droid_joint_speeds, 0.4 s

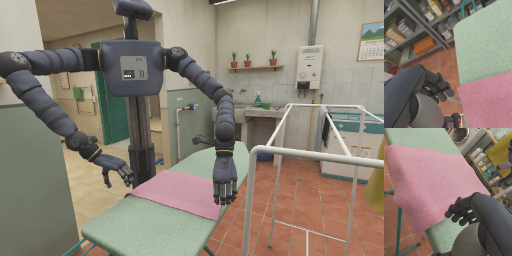R joints 83 31 -144 97 55 8 12, 405 -98 942, 1 9 -100, 12 99 9, 60, tips 15 9 124, 21 84 125, 4 84 125, -13 85 122, -28 87 109. L joints 42 36 -61 67 56 -41 1, 613 237 940, -6 3 -100, -90 43 7, 28, tips 16 -26 124, 21 -69 125, 4 -68 125, -12 -69 121, -28 -71 109. Torso joints 936. Camera 1171 -4 1323, -94 26 -23, 27 96 -3

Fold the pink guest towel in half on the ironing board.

[0.01, -0.01, -0.01, -0.01, 0.00, 0.01, 0.01, 0.37, 0.000, 0.000, 0.000, 0.000, 0.000, 0.000, 0.000, 0.000, 0.000, 0.000, 0.000, 0.000, 0.000, 0.000, 0.000, -0.48, 0.51, 0.12, 0.72, -0.41, 0.16, 0.57, 0.85, 0.000, -0.017, -0.005, 0.000, 0.007, -0.002, 0.003, 0.002, -0.001, 0.000, 0.004, 0.000, 0.000, 0.001, 0.000, -0.001]
